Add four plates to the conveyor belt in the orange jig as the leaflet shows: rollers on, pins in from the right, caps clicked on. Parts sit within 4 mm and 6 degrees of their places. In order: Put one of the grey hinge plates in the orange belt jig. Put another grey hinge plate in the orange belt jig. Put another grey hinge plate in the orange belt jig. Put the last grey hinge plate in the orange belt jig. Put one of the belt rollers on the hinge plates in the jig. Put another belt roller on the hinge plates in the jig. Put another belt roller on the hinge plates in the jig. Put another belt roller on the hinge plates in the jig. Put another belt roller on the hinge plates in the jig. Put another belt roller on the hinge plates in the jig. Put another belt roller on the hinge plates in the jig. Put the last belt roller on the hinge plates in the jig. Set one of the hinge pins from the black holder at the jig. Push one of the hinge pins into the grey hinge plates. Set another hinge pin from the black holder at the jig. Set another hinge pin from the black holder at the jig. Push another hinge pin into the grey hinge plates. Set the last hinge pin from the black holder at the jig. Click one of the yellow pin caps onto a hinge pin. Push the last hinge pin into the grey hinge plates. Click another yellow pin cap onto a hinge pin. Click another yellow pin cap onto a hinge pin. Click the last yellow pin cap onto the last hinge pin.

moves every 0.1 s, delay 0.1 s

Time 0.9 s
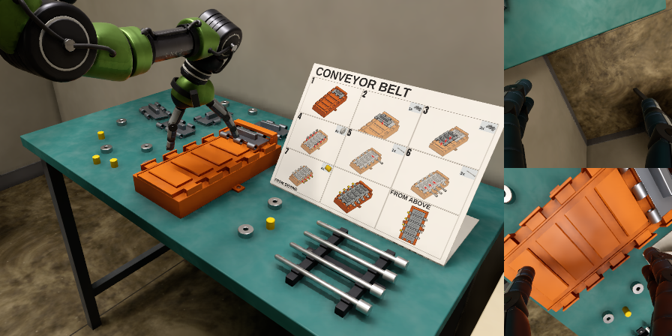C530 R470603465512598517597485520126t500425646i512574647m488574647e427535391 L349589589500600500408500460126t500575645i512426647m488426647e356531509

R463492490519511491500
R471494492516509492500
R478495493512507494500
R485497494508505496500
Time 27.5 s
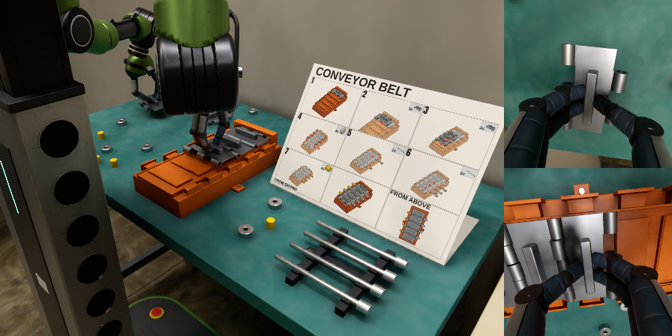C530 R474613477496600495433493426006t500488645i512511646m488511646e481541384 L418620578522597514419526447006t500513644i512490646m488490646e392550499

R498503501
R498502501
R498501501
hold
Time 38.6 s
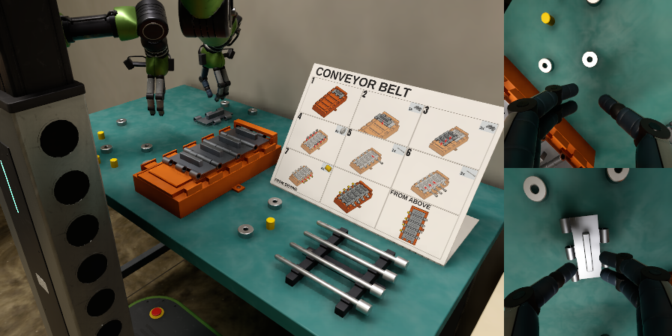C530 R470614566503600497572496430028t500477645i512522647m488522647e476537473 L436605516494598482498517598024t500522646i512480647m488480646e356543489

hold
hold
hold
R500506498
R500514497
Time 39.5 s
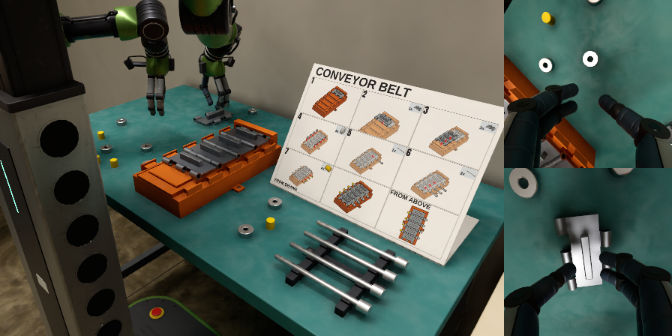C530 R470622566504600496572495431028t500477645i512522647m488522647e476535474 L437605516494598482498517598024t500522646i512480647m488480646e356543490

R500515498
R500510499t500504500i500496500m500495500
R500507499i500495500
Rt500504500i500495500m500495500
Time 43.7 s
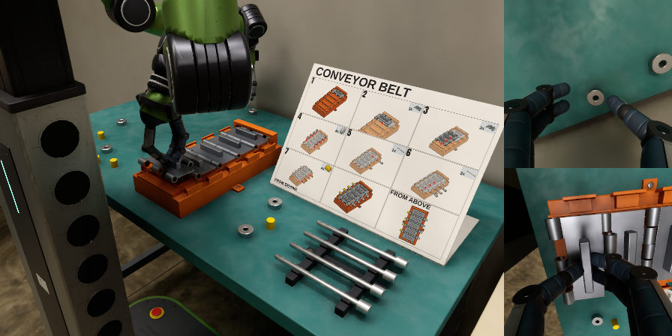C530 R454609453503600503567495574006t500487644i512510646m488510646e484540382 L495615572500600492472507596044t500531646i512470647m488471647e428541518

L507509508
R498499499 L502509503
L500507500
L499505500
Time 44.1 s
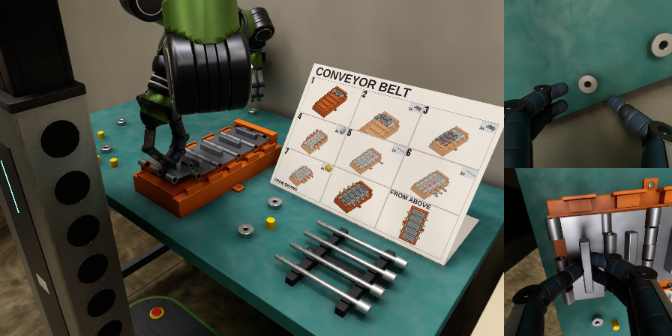C530 R453609453503600503567495574006t500487644i512510646m488510646e484540382 L501618578501600494469506595047t500532646i512468647m488468646e434536522

hold
hold
hold
hold
hold
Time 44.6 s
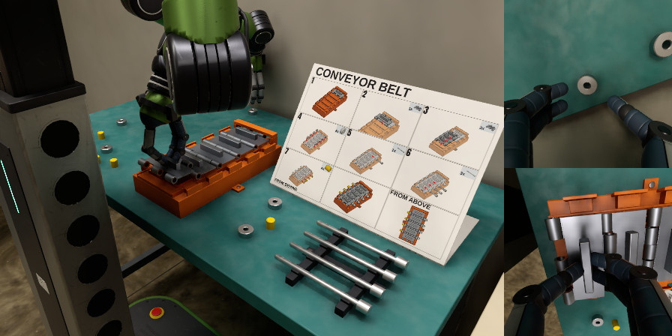C530 R453609453503600503567495574006t500487644i512510646m488510646e484540382 L501619578501600495469506595047t500532646i512468647m488468646e434536523

hold
R498499500 L498499500
R498499501
hold
hold
Rt500519491i500483492
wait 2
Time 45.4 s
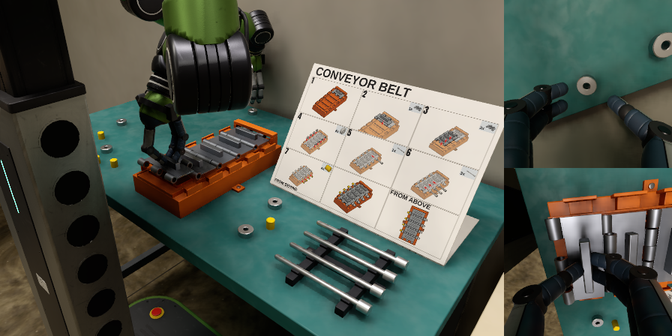C530 R453609454503600503567495574006t500487644i512510646m488510646e484540382 L500619578501600495469506595047t500532646i512468647m488468646e434536523

R500500499
R501501498501499499500
R501502497
R501502498
R500503499500500499500
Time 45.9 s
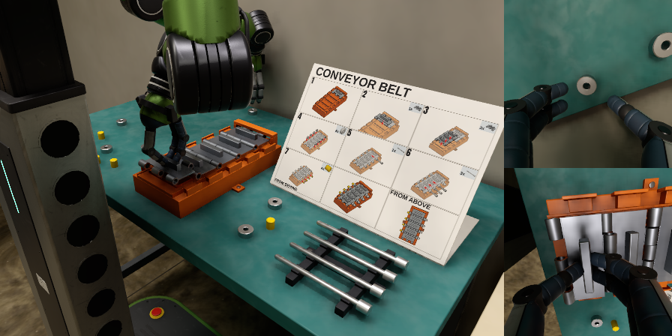C530 R454610453504600504567494574006t500487644i512510646m488510646e484540382 L500619578501600495469506595047t500532646i512468647m488468646e434536523

R498503500
R497503501
R498504501
R498505501
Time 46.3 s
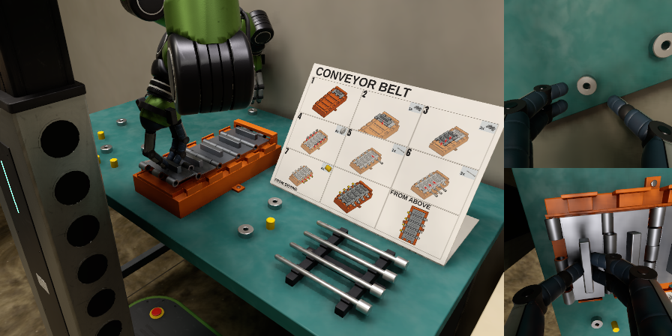C530 R454611453504600504567494574006t500487644i512510646m488510646e485540382 L500619578501600495469506595047t500532646i512468647m488468646e434536523

R499505500
R499505499
R499504499
R499504499
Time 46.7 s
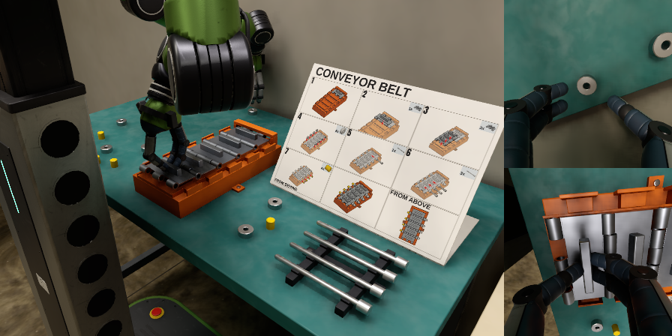C530 R454613454504600504567494574006t500487644i512510646m488510646e485541383 L500619578501600495469506595047t500532646i512468647m488468646e434536523

R500503500
R500503499
R501502499
hold
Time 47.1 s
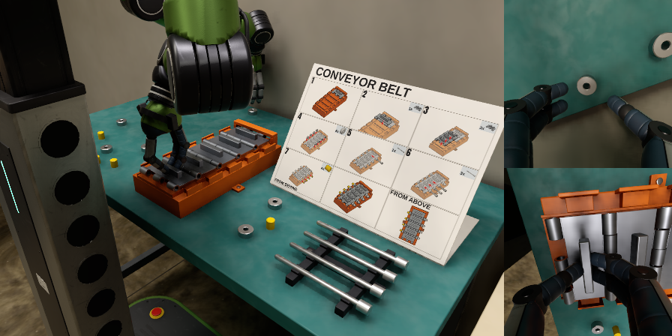C530 R454614453504600504567494574006t500487644i512510646m488510646e484541383 L500619578501600495469506595047t500532646i512468647m488468646e434536523

hold
hold
Rt500514494i500488495m500487495 L500506499
Rt500505498i500496498m500496498 L500513498
Rt500499500i500501500m500501500 L500520496
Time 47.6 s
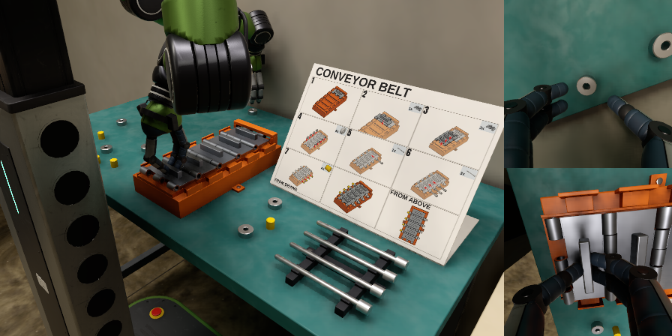C530 R454615453504600504567494574006t500487644i512510646m488510646e484540383 L500620578501600495469506595047t500532646i512468647m488468646e434536523

R501500499t500498500i500502500m500502500 L500523496
R501497499t500497500i500503500m500503500 L500521496
R500492499t500497500i500504500m500504500 L500516498
R499487500t500494500i500507500m500508500 L500511499
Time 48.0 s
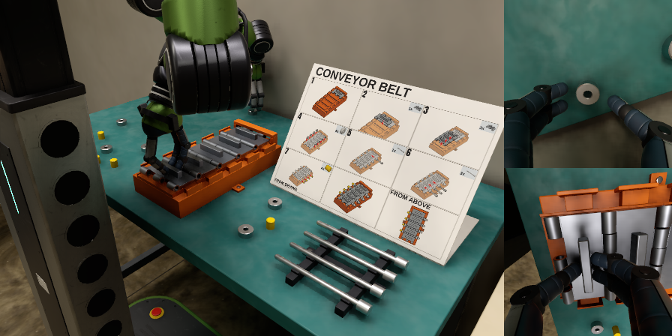C530 R454615453504600504567494574011t500484645i512512646m488512646e484540383 L500626577501600494469506595047t500532646i512468647m488468646e437534524

R499484499t500494500 L499508499t500495500i500504500m500504500
R499485499t500497500i500505500 L499505500t500487500i500512500m500512500
R499487499 L498503500i500512500
R498491499t500501500 Lt500494500i500507500m500510500
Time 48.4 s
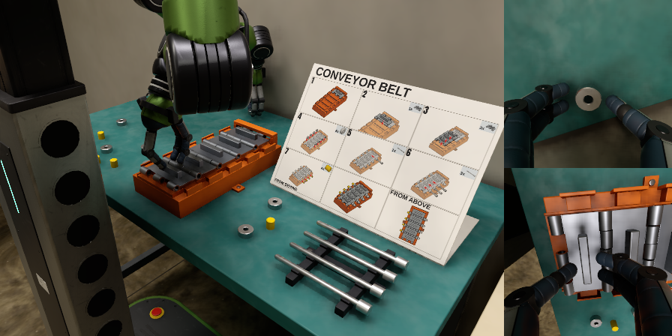C530 R454610453504600504567494574024t500478645i512519646m488519646e484540382 L501630577501600495469506595039t500528646i512472647m488472647e440532526

R498493500t500501500 Lt500496500i500505500
Rt500501501 Lt500496499i500503499m500501500
R499497501t500500501 Lt500490496i500507497m500504498
Lt500485494i500511496m500508497
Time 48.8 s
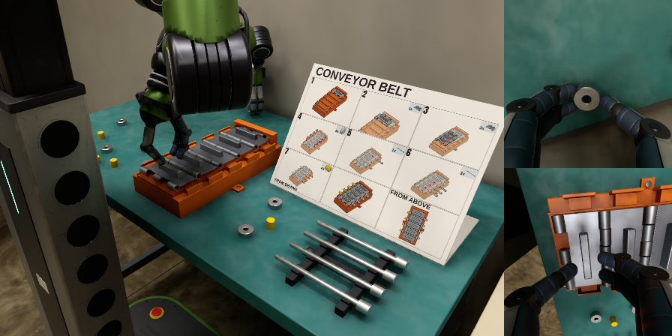C530 R454608453504600504567494574024t500479645i512520646m488520646e484540382 L501630578501600495469505595026t500522646i512478647m488480647e440532526

Lm500509497
Li500512497
Lm500509497
L498500498500499500500t500488496
hold
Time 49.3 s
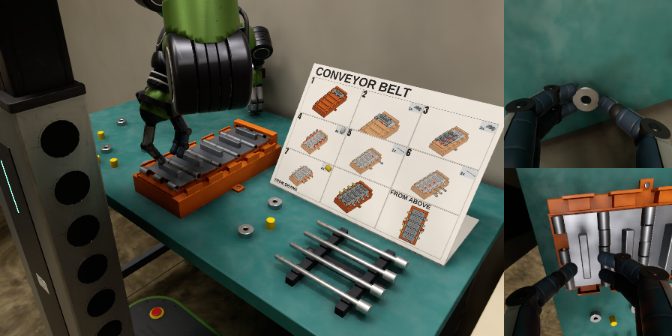C530 R454607453504600504567494574024t500479646i512520646m488520646e484540382 L501630577501600495469506595023t500520644i512478646m488481646e440532526

L499500499
hold
hold
hold
L499492500
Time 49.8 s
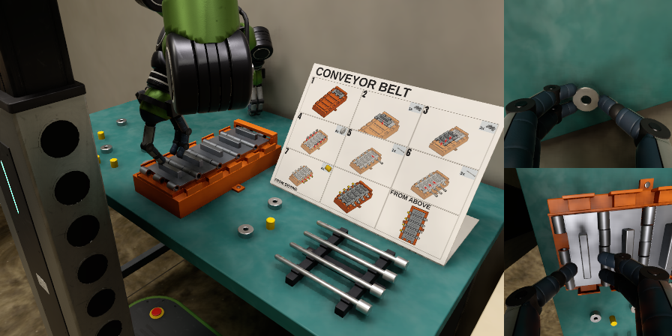C530 R454607453504600504567494574024t500479646i512520646m488520646e484540382 L501630577501600495468505595023t500520644i512478647m488481646e440532526

R499499500500501500500 L499484499500501499500
R502497506501505501500 L496478494498502493500
R506494515501510502500 L491476485497504486500
R512490530501519503500 L482478469495507478500
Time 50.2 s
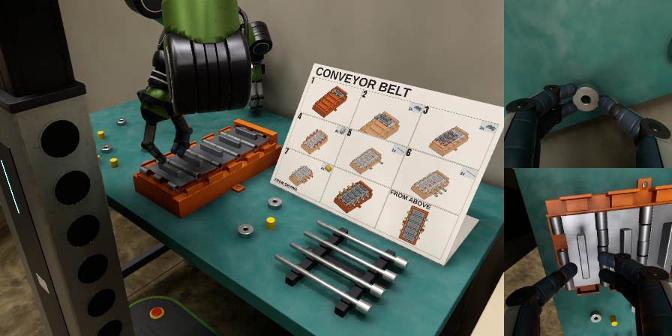C530 R455607454504600504569494572024t500479646i512520646m488520646e484540382 L501626576505600494470508595023t500520644i512478647m488481646e436535524

R518486542502527504500 L476480455493509472500
R525481554502534506500 L470482443492511467500
R531477564502539509500t500499500i500501500m500501500 L466482434492511464500
R537474570501541511500 L464481428492511462500
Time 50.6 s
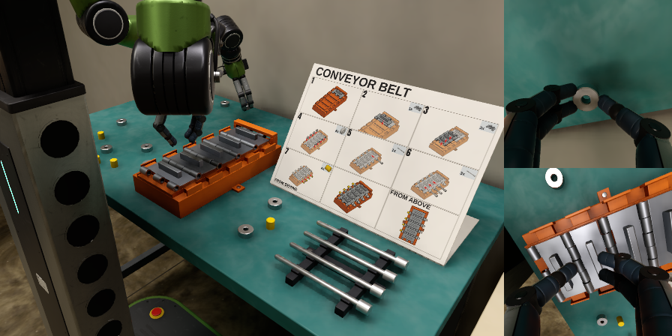C530 R461602468499600505588498548024t500479646i512520646m488520646e473543386 L494620562533593484484522596023t500520644i512478647m488481646e411548510

R541473572500541512500 L463478426492510462500
R543473571497538514500m500501500 L466475428493509463500
R544473569495535516500t500499500i500501500m500501500 L469473431493507465500
R540479569491530519500 L476473440494505470500i500513495
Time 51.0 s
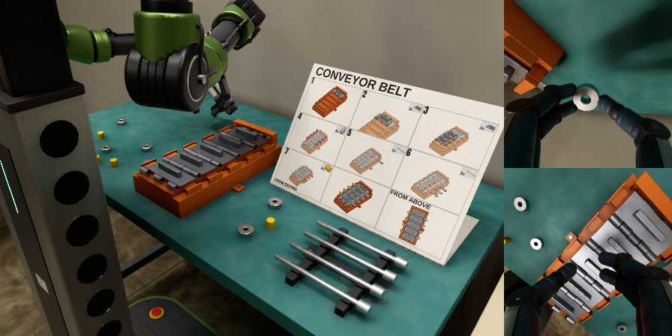C530 R473594492487599506599513505026t500478646i512521646m488521646e467549406 L483613538565571471507532594023t500520644i512478647m488481646e381550490

R534487570486524521500 L483475452495503476500
R524499562484517521500 L489479465496502483500
R512509547484511518500 L493484475496501488500
R502515528488506513500 L496488483497501492500
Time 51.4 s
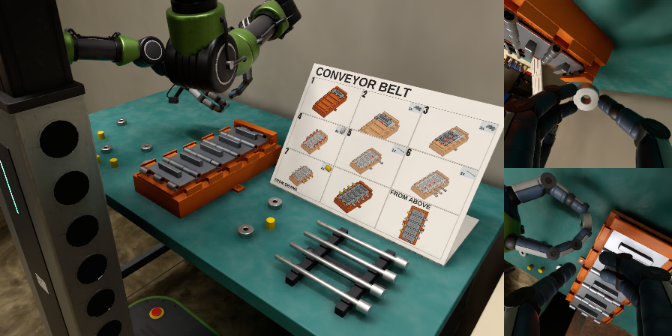C530 R483590513465594498591533476028t500477646i512522646m488522647e478550432 L477605523579551465519534592023t500520644i512479646m488481646e365545478

R496517512493503507500 L497491488498501495500
R494514502 L498493491
R494511498 L498495493499501498500
R496508498 L499497496499500498500
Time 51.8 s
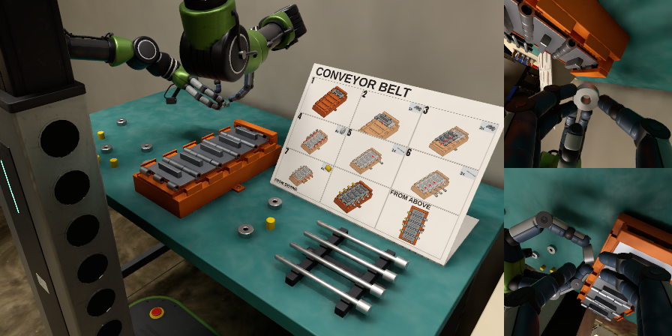C530 R482595518457590491587539469028t500477646i512522646m488522647e482548441 L476602519581546464521535591023t500520644i512479646m488481646e361543476

R497506499
hold
hold
R499500499 L500499499
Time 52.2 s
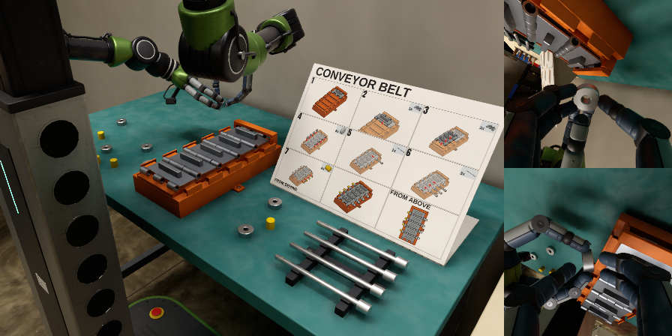C530 R481597518457590491587539469028t500477646i512522646m488522647e482548441 L476601519582544463522535591023t500520644i512479646m488481646e361543475

hold
hold
hold
hold
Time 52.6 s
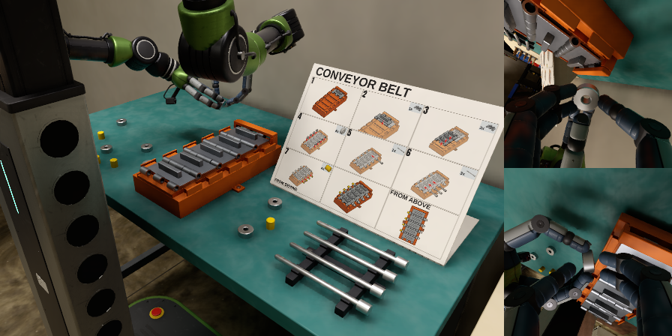C530 R481597518457590491587539469028t500477646i512522646m488522647e482548441 L476601519582544463522535591023t500520644i512479646m488481646e361543475

hold
R500499499
L500500499
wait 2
R500501499 L500499499
R498504499
R497508499t500505500i500497500m500496500
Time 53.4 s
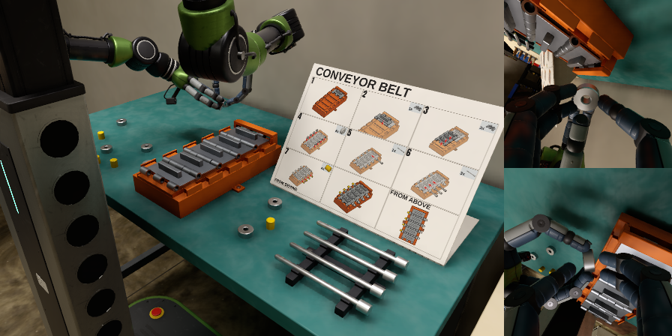C530 R481597518457590491587539469028t500477646i512522646m488522647e482548441 L477601519582544463522535591023t500520644i512479646m488481646e361543476

R496508498t500509500i500493500m500493500
Rt500504498i500497499m500497499
Rt500503500i500498500m500498500
Rt500504500i500496500m500495500
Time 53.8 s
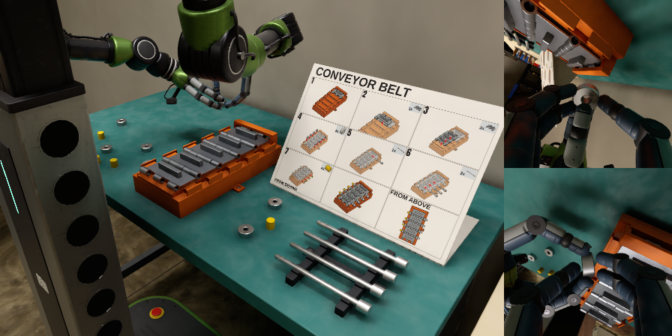C530 R480600518457590491587539469017t500483645i512517646m488517646e482549440 L477601519582544463522535591023t500520644i512479646m488481646e361543476

R499500499t500503501i500497501m500496501
Rt500504500i500496500m500496500 Lt500489497
Rt500501500i500499500m500499500
Rt500506497i500496498m500495498
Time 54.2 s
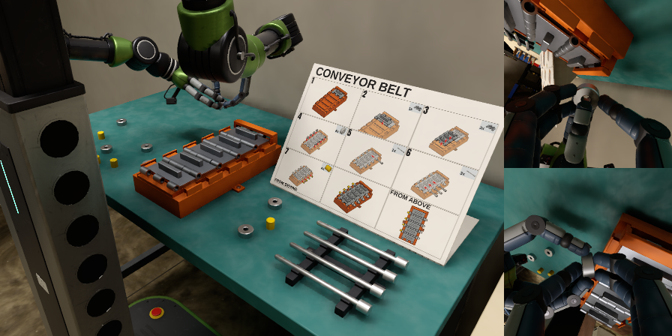C530 R480600517457590491587539469012t500485646i512515647m488514647e482549440 L477601519582544463522535591023t500520645i512479646m488481646e361543476

Rt500511495i500492497m500491496
Rt500514494i500490496m500489496
Rt500512495m500490496 Lt500494498i500506498m500504499
Rt500512495m500490496 Lt500500499i500501500m500501500
L498499499t500502500i500499500m500498500
Lt500503500i500497500m500497500
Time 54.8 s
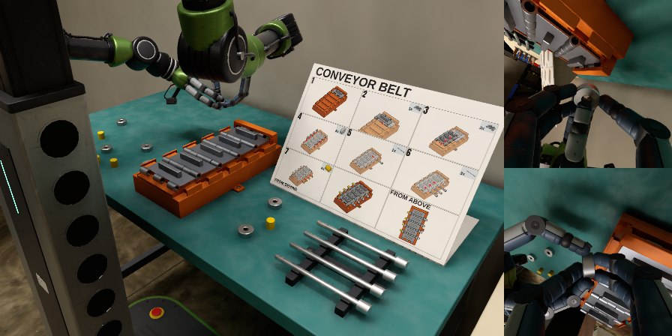C530 R480600518457590491587539469009t500488645i512514646m488513646e482549440 L477601519582544463522535591024t500521645i512479646m488481646e361543476

L495497501t500503500i500496500m500496500
L491495503t500508500i500492500m500491500
R501495500500500499500 L482491508501500502500t500508500m500491500
R504489500500501499500 L471488515502500506500
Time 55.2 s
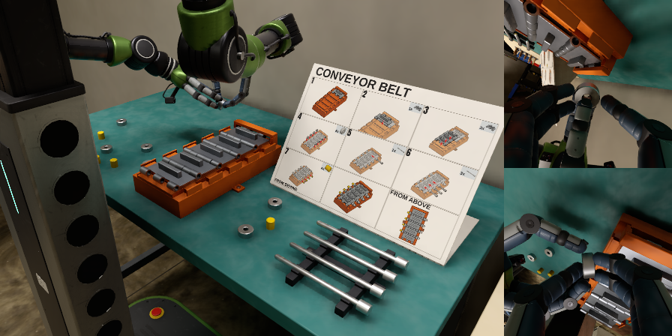C530 R480600518457590491587539469009t500488645i512514646m488513646e482549440 L475601519582544463522535591033t500525645i512474646m488476646e361542474

R502490497498505491500 L468490529504499512500
R495499490495512479500 L471496547506498520500
R488511482492518467500 L482505564507496526500
R484519476491523458500 L494512575506495529500
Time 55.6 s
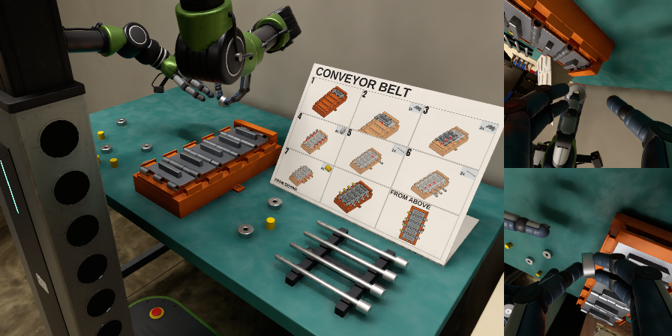C530 R481598517465593491588530464009t500488645i512514646m488513646e480549438 L467598528577554466517534592045t500531645i512469646m488470646e365542468

R485521476492523458500 L505516580506493530500t500501500i500499500m500499500
R488519480495521463500 L512517583507492530500
R492517486498516472500 L517517584507491530500
R495516491499510482500 L521517584508490530500
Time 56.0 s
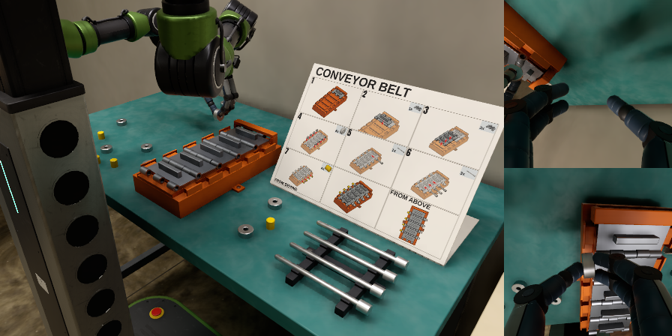C530 R477605510506599484580486442009t500488645i512514646m488513646e473550424 L466604552557578474501531595046t500532645i512469646m488469646e380549483

R498515495500505490500 L523517582508490531500
R499512497 L523518578508490532500
R499509498 L521517569508490530500
R499506498 L517515556507491528500
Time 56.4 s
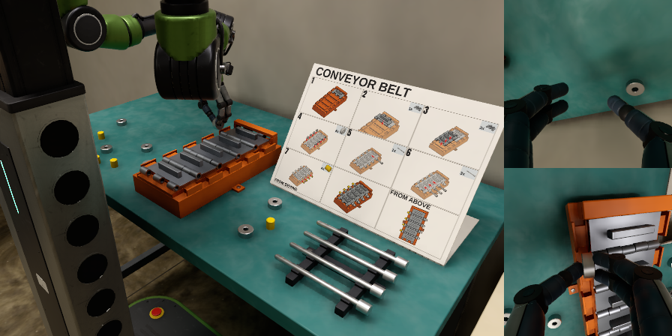C530 R476610508520596482571473435009t500488645i512514646m488513646e473550421 L472611579530594485482521596047t500532645i512469646m488469646e400549507

L513513540506493522500t500501500
L508511524505496515500
R499500499 L504510511503498509500
L501509504
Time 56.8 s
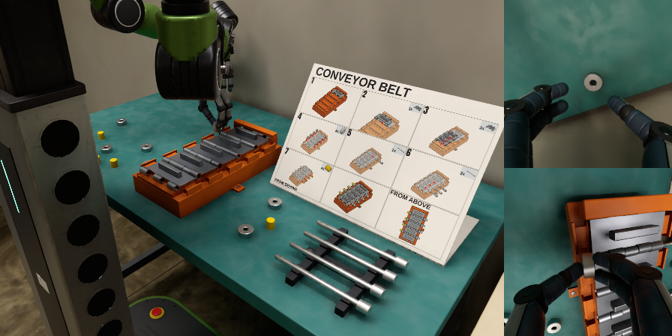C530 R476612507520596482571473435009t500488645i512514646m488513646e473550420 L477616595505600493470509595047t500533645i512469646m488469646e418543523

L499507501
hold
L499502500
hold
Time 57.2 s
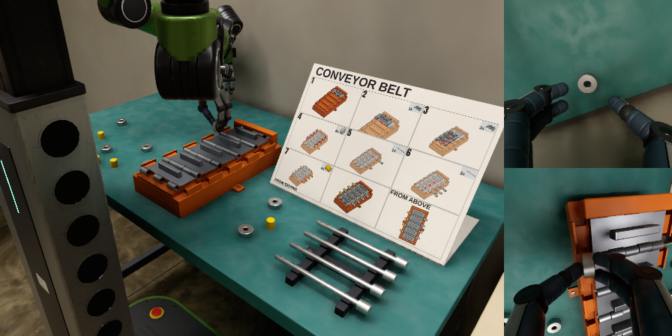C530 R476612507520596482571473435009t500488645i512514646m488513646e473550420 L477619597501600494469506595047t500533645i512469646m488469646e421541525

hold
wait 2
R500501499
R500503499499500500500
R500504499
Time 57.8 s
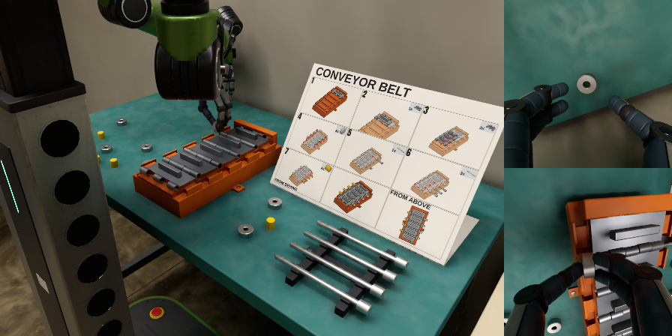C530 R476612507520596482571473435009t500488645i512514646m488513646e473550420 L477619597501600494469506595047t500533645i512469646m488469646e421541525

R499504499
R498503500501500500500
R497502501502500501500
R499502500504500504500
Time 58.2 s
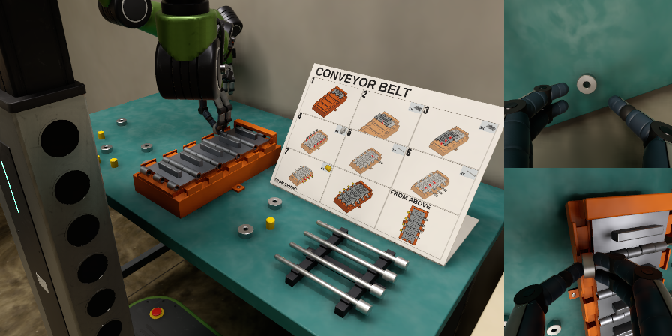C530 R476613508520596481571473436009t500488645i512514646m488513646e473550421 L477619597501600494469506595047t500533645i512469646m488469646e421541525

R501502498506500507500
R503503497507500508500m500488495
R504504496508500508500
R503503497506501506500
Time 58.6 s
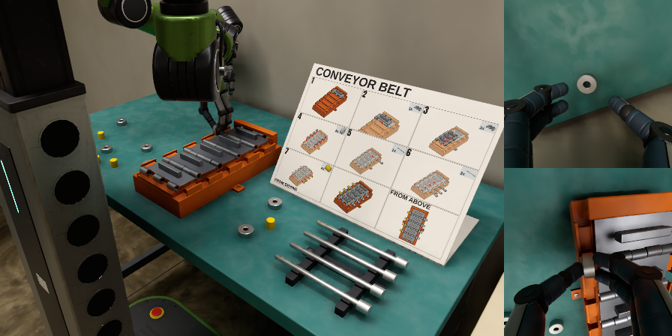C530 R476614508514598487573480434009t500488645i512514646m488514646e473550418 L477619597502600494469506595047t500533645i512469646m488469646e421541525

hold
Ri500490496m500490496
hold
hold
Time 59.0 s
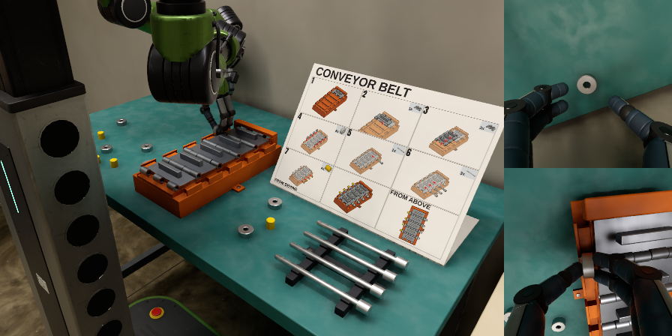C530 R477615507509599492573488433009t500487645i512514646m488513645e472550415 L477619597502600494469506595047t500533645i512469646m488469646e421541525

Rt500506498i500495499m500495499 L500506498
Rt500501500i500500501m500500501 L499512497
R499500498t500499500i500502500m500502500 L499519496
R499499498t500498499i500503499m500503500 L499522496
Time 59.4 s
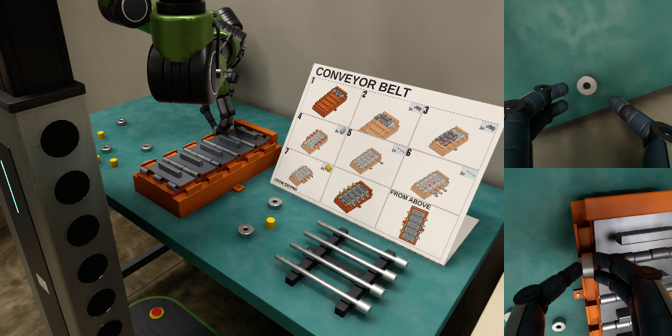C530 R477615507509599492573488433010t500486645i512514646m488513645e472550415 L477621596502600494469506595047t500533645i512469646m488469646e421541526

R499496498t500497499i500504499m500504500 L500521497501500500500
R500491499i500503500 L500517497
R500486499t500497500 L500512498
R499484499m500502501 L500508498t500496500i500504500m500503500
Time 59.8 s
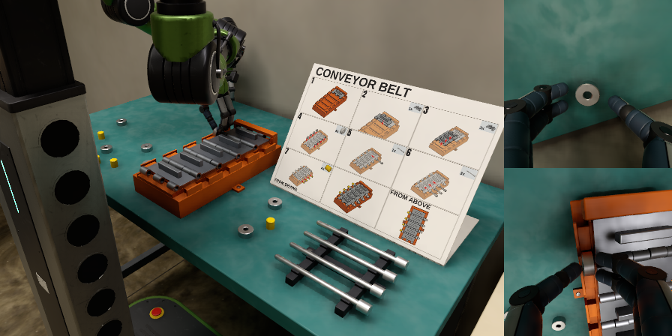C530 R477614507509599492573488433016t500483644i512517646m488516645e472550415 L477628596501600494469506595047t500533645i512469646m488469646e423540527

R499485499t500498501i500501501 L499505499t500489500i500512500m500511500
R499487500t500498501m500502501 L499503499t500489500
R499491500 Li500506500m500507500
R499493500 L499502499t500496499i500502499
